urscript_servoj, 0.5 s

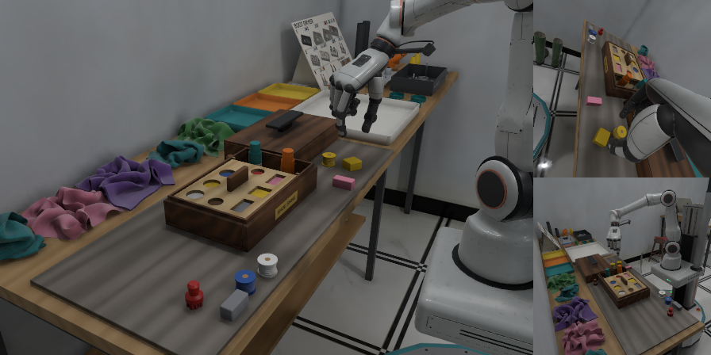R joints 48 3 108 9 96 -142, 430 -215 123, 1 1 -100, 58 81 1, 31, tips 21 30 177, 22 103 178, 8 62 106, -14 57 93, -31 56 84. Torso joints 355. Camera 150 904 536, 38 -81 -44, -90 -43 1
servoj([0.8343, 0.0558, 1.8891, 0.1503, 1.6718, -2.4726])
rq_move(197)
set_thumb([0.021, 0.030, 0.177])
set_index([0.022, 0.103, 0.178])
set_middle([0.008, 0.062, 0.106])
set_ring([-0.014, 0.057, 0.093])
set_little([-0.031, 0.056, 0.084])
set_torso([0.355])

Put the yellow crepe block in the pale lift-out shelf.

servoj([0.8343, 0.1257, 1.9759, 0.2245, 1.5130, -2.5038])
set_thumb([0.022, 0.030, 0.177])
